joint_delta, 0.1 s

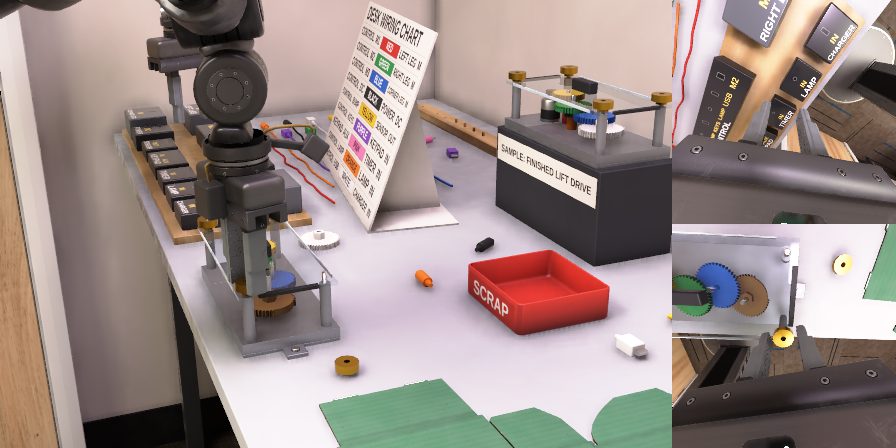R joints -56 132 48 131 -65 7 149, 407 -338 891, 0 0 -100, 29 -96 0, 32. L joints 120 29 -111 125 -70 18 -66, 434 192 954, 0 0 -100, -94 -33 0, 35. Torso joints 652. Base. Camera 251 -1207 1272, 27 90 -35, 95 -30 -3

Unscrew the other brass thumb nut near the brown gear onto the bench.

R500500500500500500501496 B500500500
